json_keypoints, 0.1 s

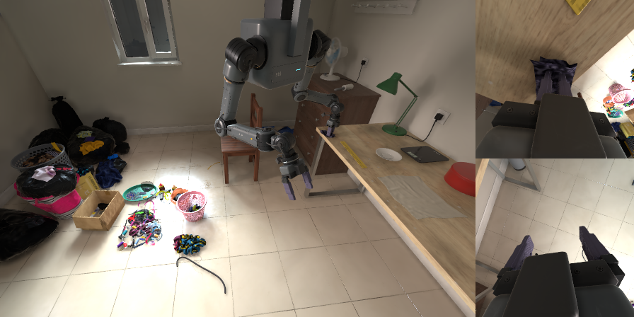R 445 -249 1013, 57 0 -82, 0 -100 0, 94. L 70 593 813, 0 0 -100, -5 -100 0, 16. Base. Camera 762 -790 1607, -65 47 -60, 59 81 0
{"right": {"points": [377.1, -249.7, 1111.6, 445.0, -192.4, 1012.9, 445.3, -306.4, 1012.7]}, "left": {"points": [69.8, 592.9, 933.5, 68.8, 575.1, 813.5, 70.5, 610.6, 813.5]}, "base": [0.0, 0.0, 0.000]}

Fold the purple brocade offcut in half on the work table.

{"right": {"points": [377.2, -249.8, 1111.8, 445.2, -192.4, 1013.1, 445.4, -306.4, 1012.9]}, "left": {"points": [73.1, 595.5, 932.5, 70.8, 577.8, 812.5, 75.0, 613.1, 812.5]}, "base": [0.2, 0.1, 0.000]}
